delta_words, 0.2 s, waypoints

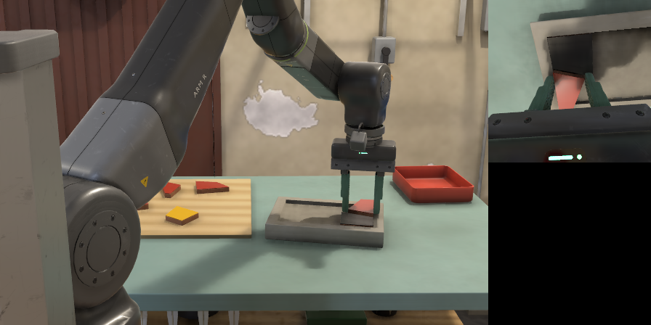R 212 389 1059, 0 100 1, -98 0 21, 45. Base. Camera 436, 0 28 96, 100 1 0

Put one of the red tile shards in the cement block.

R down 1 tipaway 0 close 5 B500500500
